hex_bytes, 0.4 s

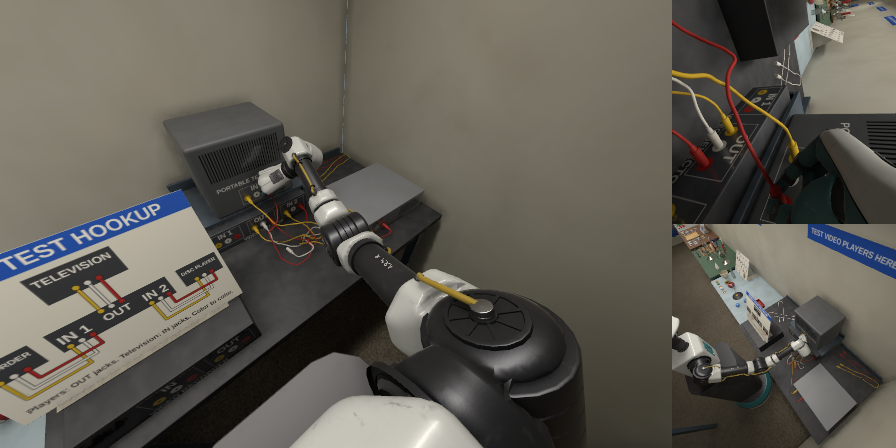R -233 506 630, -42 76 50, -77 0 -64, 0, tips 16 35 123, 16 57 125, 7 45 63, -10 43 56, -22 42 51. Base. Head -38 45. Camera 668, 1 73 69, 100 -1 0

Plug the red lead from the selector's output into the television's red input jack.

7D981481B800800800FFF800800800800800800800800800800800800800800800800800800800800
